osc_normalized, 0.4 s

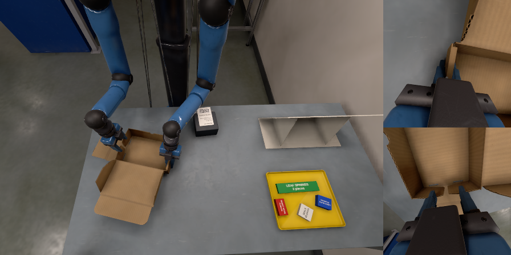R 443 -136 88, 2 10 -99, 100 2 2, 57. L 480 113 25, 44 -1 -90, -2 -100 0, 14. Base. Camera 698 252 894, -45 -8 -89, -19 98 2

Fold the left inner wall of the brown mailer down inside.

[-0.006, -0.001, 0.215, 0.036, -0.161, -0.082, -0.14, 0.007, -0.001, 0.044, 0.000, 0.000, 0.000, 0.92, 0.000, 0.000, 0.000]
